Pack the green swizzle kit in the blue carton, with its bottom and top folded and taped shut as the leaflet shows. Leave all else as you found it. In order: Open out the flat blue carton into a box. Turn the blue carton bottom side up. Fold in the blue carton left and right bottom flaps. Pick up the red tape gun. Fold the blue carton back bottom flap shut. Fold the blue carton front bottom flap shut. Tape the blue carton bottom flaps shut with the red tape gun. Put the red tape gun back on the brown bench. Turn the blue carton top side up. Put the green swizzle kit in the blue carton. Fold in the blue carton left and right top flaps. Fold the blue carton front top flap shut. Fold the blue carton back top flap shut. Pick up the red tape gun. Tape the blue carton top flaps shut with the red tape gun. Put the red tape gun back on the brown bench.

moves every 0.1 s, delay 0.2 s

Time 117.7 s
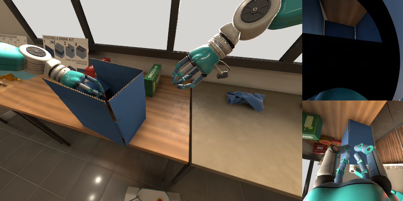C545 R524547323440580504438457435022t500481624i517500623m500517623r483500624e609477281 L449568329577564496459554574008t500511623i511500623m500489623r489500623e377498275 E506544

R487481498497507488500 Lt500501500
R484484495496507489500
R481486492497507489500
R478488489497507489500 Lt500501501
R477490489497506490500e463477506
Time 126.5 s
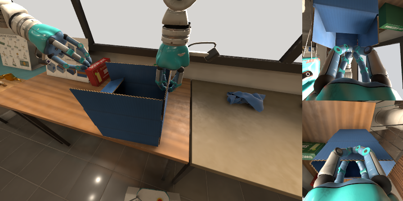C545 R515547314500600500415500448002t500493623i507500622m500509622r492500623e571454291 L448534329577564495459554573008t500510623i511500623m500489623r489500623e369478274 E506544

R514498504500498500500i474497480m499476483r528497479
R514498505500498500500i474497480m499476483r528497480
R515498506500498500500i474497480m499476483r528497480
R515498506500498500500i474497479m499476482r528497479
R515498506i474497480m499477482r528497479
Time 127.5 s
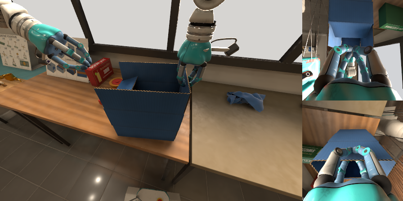C545 R531547321501600500419500442002t500493623i507500622m500508622r492500623e582454290 L448535329577564495459554573008t500510623i511500623m500489623r489500623e369478274 E506544

Ri474497480m499477483r528497479
Ri474497480m499477483r528497479
R500498499i474497480m499477483r528497479
Ri474497480m499477483r528497479 L503499499501501503500t500508500i508500500m500492500r492500500
Ri474497480m499477483r528497479 L508501498501501509500t500517500i517500500m500483500r484500500
Ri474497480m499477483r528497479 L512502498501501513500t500524500i524500500m500476500r476500500
Ri474497480m499477483r528497479 L513502498501501515500t500526500i527500500m500473500r473500500
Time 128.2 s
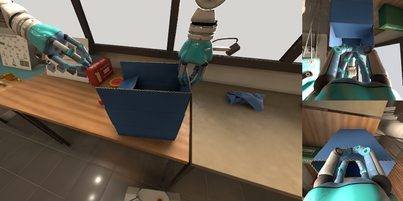C545 R531547321500600500419500441002t500493623i507500622m500509622r492500623e583454290 L449535329576565495459553574010t500512623i512500623m500488623r488500623e370477274 E506544

Ri474497480m499477483r528497479 L513502498502501515500t500524500i526500500m500474500r474500500
Ri474497480m499477483r528497479 L512501498502501515500
Ri474497480m499477483r528497479 L512502498502501515500
Ri474497480m499477483r528496479 L512502498502500515500i504500500
Ri474497480m499477483r528496479 L513502498501500515500
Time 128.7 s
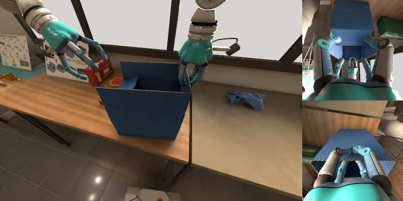C545 R531547321500600500419500441002t500493623i507500622m500509622r492500623e583454290 L455537328556583496448539576080t500547624i546500623m500454623r454500624e376471282 E506544

Ri474496480m499477483r528496479 L513502499501501515500
Ri474496480m499477483r528496479 L513503499501501515500
Ri474496480m499477483r528496479 L512503499502501515500
Ri474496479m499477483r528496479 L512503499502501514500
Ri474496479m499477483r528496479 L512504499502501514500
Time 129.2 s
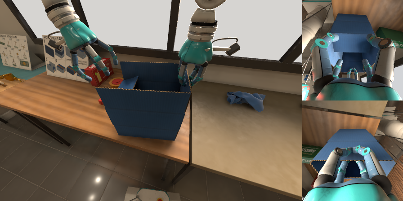C545 R531547321500600500419500441002t500493623i507500622m500509622r492500623e583454290 L461540328531595497440522577086t500550624i550500623m500450623r450500623e387466292 E506544

Ri474496479m499477483r528496479 L512506499501501513500
Ri474496479m499477483r528496479 L512509498501501512500
Ri474496479m499477483r528496479 L511514498501500510500
Ri474496479m499477483r528496479 L509520498501500506500
Ri474496479m499477483r528496479 L506521498501500503500e515510505
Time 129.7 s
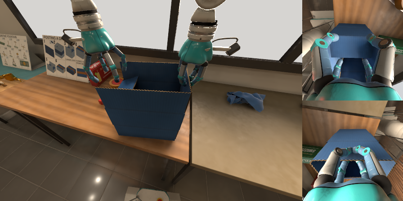C545 R531547321500600500419500441002t500493623i507500622m500509622r492500623e583454290 L467544328507600499438505579086t500550624i550500623m500450623r450500623e402465300 E506544

Ri474496480m499477484r528496479 L504518497
Ri474496480m499477484r528496479 L504515498
Ri474496480m499477484r528496479 L503515498
Ri474496480m499477484r528496479 L502515498
Ri474496480m499477484r528496479 L502515499
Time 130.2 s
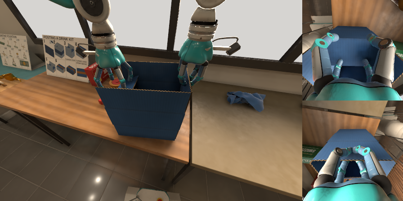C545 R531547321500600500419500441002t500493623i507500622m500509622r492500623e583454290 L470554327501600500438500579086t500550624i550500623m500450623r450500623e409470302 E506544

Ri474496480m499478484r528496479 L502515499
Ri474496480m499478484r528496479 L502515498
Ri474496480m499478484r528496479 L502515498
Ri474496480m499478484r528496479 L501515498
Ri474496480m499478484r528496479 L500512499
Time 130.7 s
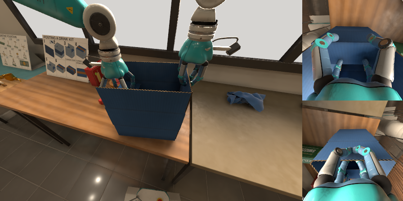C545 R531547321500600500419500441001t500493623i507500622m500509622r492500623e583454290 L472562327501600500438500579086t500550624i550500623m500450623r451500623e412475302 E506544

Ri474496480m499478484r528496479 L500505499
Ri474496480m499478484r528496479
Ri474496480m499478484r528496479
Ri474496480m499478484r528496479
Rt500511494i486498491m499488493r515498491
Rt500499500i499500500m500499500r501500500 Lr501500500
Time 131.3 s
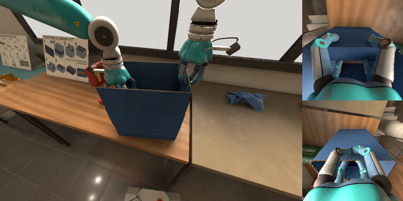C545 R531547321500600500419500441002t500493623i507500622m500509622r492500623e583454290 L472567327501600501438500579086t500550624i550500623m500450623r450500623e413478302 E506544

Rt500499500i501500500m500501500r499500500
Rt500498500i502500500m500503500r498500500
Rt500497499i503500499m500503499r497500499
Rt500492499i508500499m500508500r492500499
Rt500482499i518500499m500518500r482500498
Rt500476500i525500500m500524501r476500499
Rt500475500i527500501m500528501r474500500
Rt500477500i525500501m500526501r475500501
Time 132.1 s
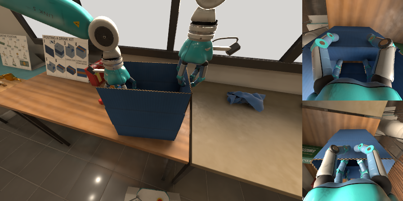C545 R531547321500600500419500441022t500482623i516500622m500518622r483500623e583454290 L472567327501600501438500579086t500550624i550500623m500450623r450500623e413478302 E506544

Rm500516500
Lr502500500
Rt500497500
hold
R501493498i501500500
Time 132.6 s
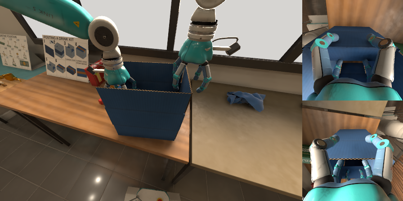C545 R531547321500600500419500441083t500452623i548500623m500549623r452500624e583454290 L472567327501600501438500579086t500550624i550500623m500450623r450500623e413478302 E506544

R504483496500499500500
R508477496500498500500
R511479495500498500500
R514484495
R516488496500499500500
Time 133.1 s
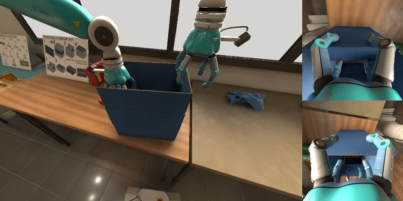C545 R533541320500600500420500440085t500451623i549500623m500550623r450500623e586450289 L472567327501600501438500579086t500550624i550500623m500450623r450500623e413478302 E506544

R517494497
R516500497
R514506497 Lr503500501
R512511497
R509516498
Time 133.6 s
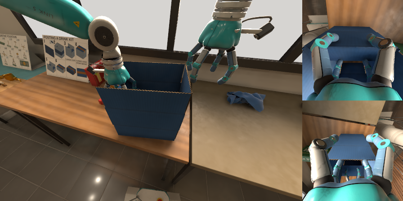C545 R542538318500600500421500439085t500451623i549500623m500550623r450500623e594446286 L472567327501600501438500579086t500550624i550500623m500450623r450500623e413478302 E506544

R504520498
R501517499
R500507499
Lr502500500
hold
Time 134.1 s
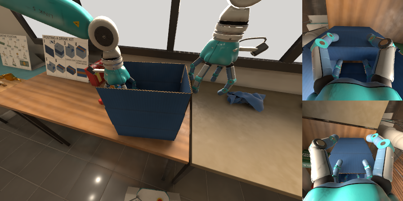C545 R545547318500600500421500439085t500451623i549500623m500550623r450500623e595451287 L472567327501600501438500579086t500550624i550500623m500450623r450500624e413478302 E506544

hold
R494499500
R488500501
R486499501
R488497501
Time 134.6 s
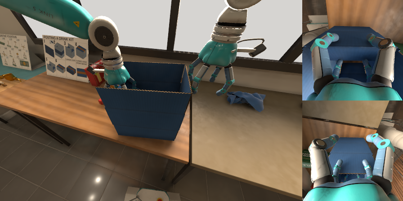C545 R543547318500600500421500439085t500451623i549500623m500550623r451500623e595452287 L472567327501600501438500579086t500550624i550500623m500450623r450500623e413478302 E506544

R488497501 Lr502500500
R488498501 Li499500500
R487499500
R487501500r499500499
R487502500 Lt500499499i497500499
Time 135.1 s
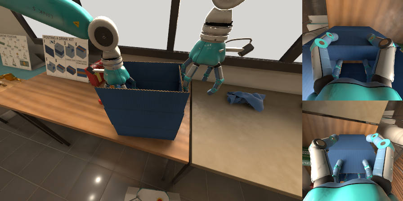C545 R538547319500600500421500439085t500451623i549500623m500549623r451500623e590453289 L472567327501600501438500579087t500550624i551500623m500450623r451500623e413478302 E506544

R488503499 Lr501500499
R491502499m500502500
Rr497500500 Lt500498500i496500500r499500500
Rm500503500r496500500
Rm500504500 Li495500501
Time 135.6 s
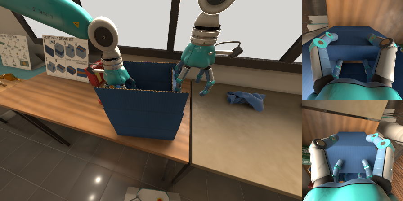C545 R533549319500600500421500439083t500451623i549500623m500548623r453500623e585455290 L472568327501600501438500579087t500551623i552500622m500450623r451500622e413478302 E506544

R498499499r495500501 Lm500501500
R492502500
R487506502m500505500r494500501 Li495500500
R485508502r494500500 Li494500500
R486509501m500506500r493500500 Lt500497501r500500501
R488511500
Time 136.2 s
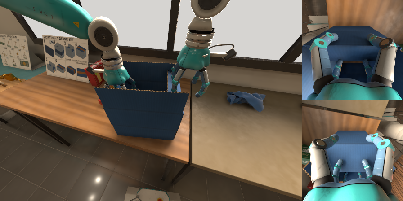C545 R530550320501600500421500439084t500451623i549500623m500548623r453500623e583457291 L472568327500600500438500579087t500550623i551500623m500450623r450500623e413479302 E506544

R491513499m500505499 Li494500500
R494514499r494500499
R496515500 Li493500500
R498516500m500499500
R500517500m500498501
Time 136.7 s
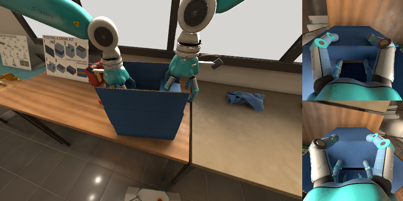C545 R525557320500600500421500439088t500451623i549500623m500553623r450500623e578462292 L472568327501600501438500579086t500550624i550500623m500450623r450500624e413478302 E506544

R501520500m500497501
R502520499 Lt500497499
R502513499m500497500r502500500
Rr504500500
Lr501500499
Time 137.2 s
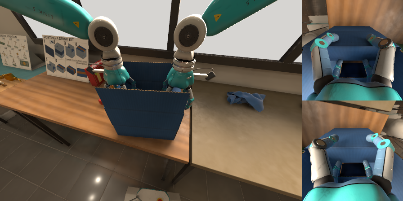C545 R525567321500600499421499439087t500451623i549500623m500551623r446500623e575469292 L472568327501600501438500579085t500549623i549500623m500450623r450500624e413478302 E506544

Rm500497501r503500501 Lt500499500r502500499
R502501499 L500499499
R503504499 L498503500
R505508499 L496507500t500500501i496500500
R507510498r501500500 L494509500t500501500
R507510498 L494509500i500500501
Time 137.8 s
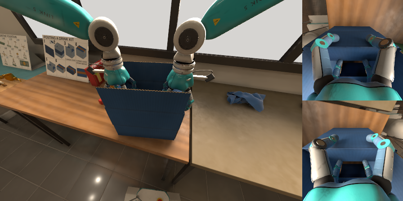C545 R525568320500600500421499439086t500450623i549500623m500550623r449500623e575471292 L472568327501600500438500579085t500548623i548500623m500450623r450500623e413479302 E506544

R505506499 L495506500500500501500t500501500i503500500r501500501
Lt500501500i504500500
hold
Lm500501501
R502501499t500504500i496500500m500495500r504500500 Lt500496500i496500500m500505500r505500500
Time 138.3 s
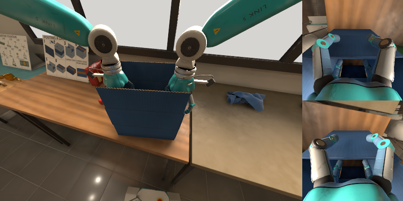C545 R527572320500600499421499439085t500450623i549500623m500550623r450500623e576473291 L470572327501600500438500579085t500549623i547500623m500450623r450500623e412481302 E506544

R502503499t500511500i488500500m500488500r512500500 L499502500t500488500i488500500m500512500r512500500
R503506499t500511500 L498505500
R503507500t500512500i488500500m500501500r499500500 L497506500t500488500i488500500m500503500r512500500
R503506500t500501499i496500499m500496499r504500499 L498506500t500497499i494500499m500507499r507500499
R502503499t500501499i496500499m500494499r506500499
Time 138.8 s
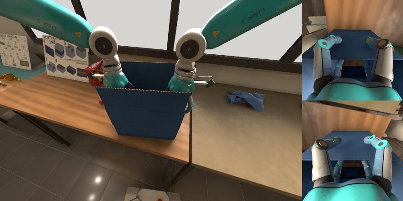C545 R527573320500600500421500439075t500457623i543500623m500546624r455500623e576474291 L470573328501600500438500579074t500542623i542500623m500455623r454500623e413482302 E506544

Rm500492499r508500499 L499501499
hold
hold
hold
hold
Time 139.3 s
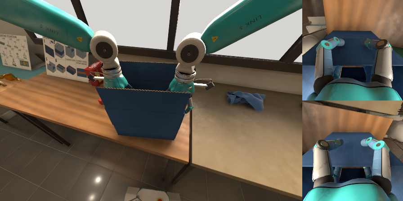C545 R527575320500600500421500439064t500463622i535500622m500541623r459500623e576476291 L469575328501600500438500579062t500537622i534500623m500461623r460500623e413483301 E506544

hold
hold
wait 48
R501499499 L499498499
R502500498 L498499499
R502500498 L498499500
